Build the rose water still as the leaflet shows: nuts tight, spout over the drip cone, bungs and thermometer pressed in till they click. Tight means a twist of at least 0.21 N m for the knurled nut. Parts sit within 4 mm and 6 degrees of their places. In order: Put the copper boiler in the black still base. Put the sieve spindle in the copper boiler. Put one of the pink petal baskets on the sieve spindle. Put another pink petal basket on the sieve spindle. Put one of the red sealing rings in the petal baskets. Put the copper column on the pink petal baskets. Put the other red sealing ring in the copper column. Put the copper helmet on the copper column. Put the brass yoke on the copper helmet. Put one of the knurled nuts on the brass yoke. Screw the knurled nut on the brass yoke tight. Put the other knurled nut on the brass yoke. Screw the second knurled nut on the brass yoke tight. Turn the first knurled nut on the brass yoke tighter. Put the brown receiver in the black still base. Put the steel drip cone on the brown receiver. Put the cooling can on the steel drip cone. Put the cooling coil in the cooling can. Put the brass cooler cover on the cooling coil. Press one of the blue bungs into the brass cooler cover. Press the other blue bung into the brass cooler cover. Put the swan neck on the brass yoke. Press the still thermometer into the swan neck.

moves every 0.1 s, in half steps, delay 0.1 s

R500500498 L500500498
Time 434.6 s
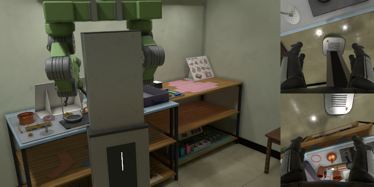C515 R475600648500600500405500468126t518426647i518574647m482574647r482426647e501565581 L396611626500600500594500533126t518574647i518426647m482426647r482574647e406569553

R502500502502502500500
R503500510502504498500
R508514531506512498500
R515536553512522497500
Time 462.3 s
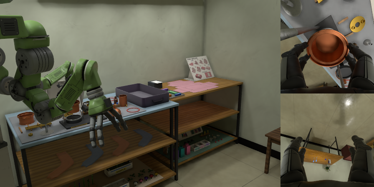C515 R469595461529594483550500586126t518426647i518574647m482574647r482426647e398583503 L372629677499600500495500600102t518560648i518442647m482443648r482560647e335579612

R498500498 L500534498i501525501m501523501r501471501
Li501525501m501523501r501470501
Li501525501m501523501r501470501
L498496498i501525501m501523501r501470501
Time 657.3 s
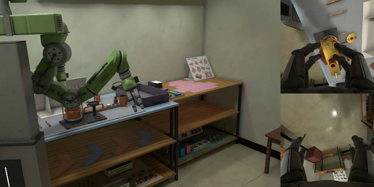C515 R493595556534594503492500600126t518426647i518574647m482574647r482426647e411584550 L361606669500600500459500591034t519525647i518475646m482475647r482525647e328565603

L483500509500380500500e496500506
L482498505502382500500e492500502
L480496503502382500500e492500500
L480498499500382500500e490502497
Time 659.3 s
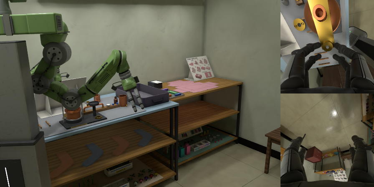C515 R492595556534594503492500600126t518426647i518574647m482574647r482426647e411584550 L353608666500600500536500407032t519524647i518476646m482476647r482523647e323570600

Lt500495500i500504500m500505500r500495500
L498498498500504500500t500498499i500503499m500503499r500497499
L498498500500524500500t500490496i500513495m500514495r500486495
L496498506500548500500t500483492i500525489m500524489r500476489
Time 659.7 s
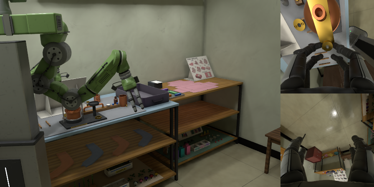C515 R492595556534594503492500600126t518426647i518574647m482574647r482426647e411584550 L353607666500600499533500406024t519520646i518480646m482482646r482518646e323570600

L497498510500580500500t500480491i500529486m500526487r500474487
L499498514500604498500i500528488m500517492r500483492
L503498514500614498500t500483494i500525490m500512495r500488495
L505498514500616498500t500484494i500523491m500510496r500490496
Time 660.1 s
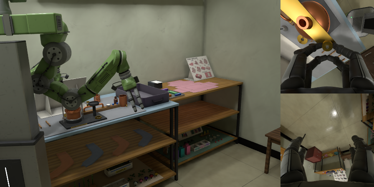C515 R492595556534594503492500600126t518426647i518574647m482574647r482426647e411584550 L353608669500600499474499404020t519518645i518482645m482495641r482505641e323567601

L509498513502618500500t500485495i500521492m500508497r500492497
L511498511502618500500t500487496i500518493m500505498r500495498
L514498507500618500500t500490497i500515495m500503499r500498499
L516500503500616500500t500492497i500512496m500499500r500501500
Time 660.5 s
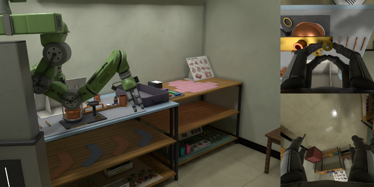C515 R492595556534594503492500600126t518426647i518574647m482574647r482426647e411584550 L355608672499600500411499455020t519518646i518482646m482494642r482506642e324562603

L516500499500618500500t500494498i500509497m500497501r500503501
L516500495500618498500t499495499i500506498m500495502r500505502
L514498493500618498500t499496499m500495502r500505502
L513498489500616500500
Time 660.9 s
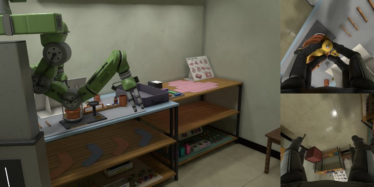C515 R492595556534594503492500600126t518426647i518574647m482574647r482426647e411584550 L359608672500600500407500536022t519519647i518481646m482491644r482510644e326558603

L511500487500616500500e504498492
L507500482500618500500i500506498e503506488
L503498480500618498500e499510486
L499496478500618498500i500508498m500501500r500499500e497504484
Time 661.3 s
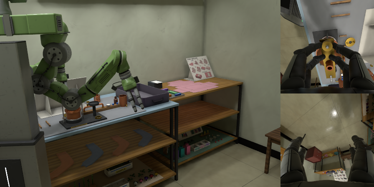C515 R493595556534594503492500600126t518426647i518574647m482574647r482426647e411584550 L361608669499600500464500593022t518519647i518481646m482488645r482512645e327556602

L497496480500618500500t500495498e495504486
L493496482500618500500r500498499e495500486
L489496483500618500500r500499500e493502488
L485496485500618500500e491504487
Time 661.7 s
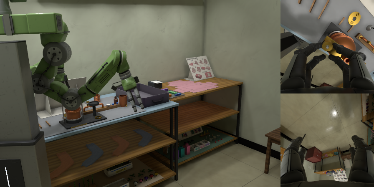C515 R492595556534594503492500600126t518426647i518574647m482574647r482426647e411584550 L361607666500600500546500589022t518519647i518481647m482489645r482511644e326557598

L485498489500618500500i500507498r500501500
L483498491500618500500e490500491
L480498493500618500500m500499500e490502493
L480500497500614500500e490504495
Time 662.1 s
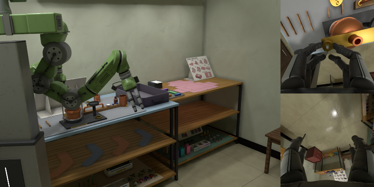C515 R492595556534594503492500600126t518426647i518574647m482574647r482426647e411584550 L358607663500600500597500525022t518519646i518481647m482489645r482511644e324558596

L482500499500594500500t500494498i500509497m500501499r500498500
L486500499500568500500t500493498i499510497m500503499r500497499
L492500498500538500500t500492498m500504499r500496499
Li499510496
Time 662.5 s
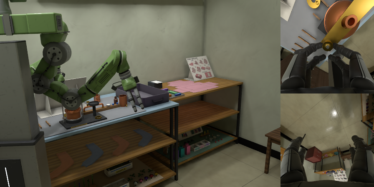C515 R493595556534594503492500600126t518426647i518574647m482574647r482426647e411584550 L355608664500600500594500466022t518519647i518482646m482490644r482510644e322557595

Lt500493498i499509497m500501500r500499500
Lt500495498i499507497m500497500r500502500
Lt500496499i499505499m500497501r500503501
Lt500499499i500502499m500499500r500501500
L498500500t500501500i500499500m500501500r500499500
Lt500501500m500501500r500500499
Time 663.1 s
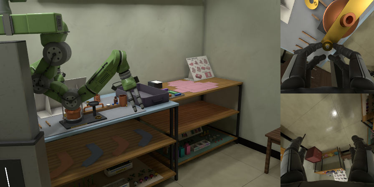C515 R493595556534594503492500600126t518426647i518574647m482574647r482426647e411584550 L355608664500600500593500464023t518520647i518481646m482490644r482510644e322557595

L498500498500496500500t500502500i500498500m500499500r500501500
L500498498500478500500t500503500i500498500m500498500r500503500
L506496496500452500500t500506500i500494500m500492501r500508501
L510492497500420500500t500506500i500493500m500488502r500511502
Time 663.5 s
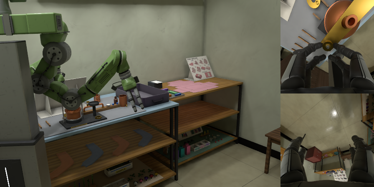C515 R492595556534594503492500600126t518426647i518574647m482574647r482426647e411584550 L356608664500600500596500473027t518522647i518479646m482489644r482511643e323557595

L514490499500394500500t500502500i500497500m500489502r500511502
L516490501500384500500m500492502r500508502
L516492505502382500500m500495501r500505501
L513494509502380500500t500499500r500503501
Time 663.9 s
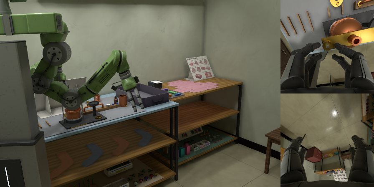C515 R492595556534594503492500600126t518426647i518574647m482574647r482426647e411584550 L359606664500600500589500545035t518526647i518474646m482477646r482522646e324560597

L511496511500380500500
L507498512500380500500
L503500512500382500500
L499500514500382498500
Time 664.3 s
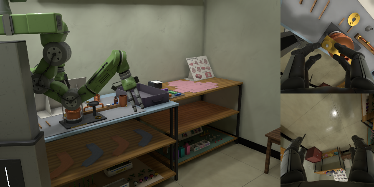C515 R492595556534594503492500600126t518426647i518574647m482574647r482426647e411584550 L361606667500600500524500597034t518525647i518475646m482476646r482524646e327563600

L495498516502382498500e503510520
L491498515502380500500e501500514
L487500513500380500500e499496512
L485498511500382500500e497498510
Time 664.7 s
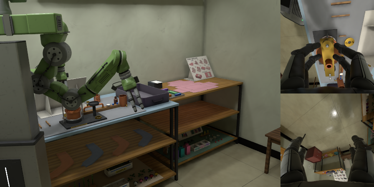C515 R492595556534594503492500600126t518426647i518574647m482574647r482426647e411584550 L361606670500600500443500582034t518525647i518475646m482475646r482524646e328566604

L483498509500382500500e496500508
L482498507500382500500e494498504
L480498501500380500500e492500502
L480498497500380500500e490502495
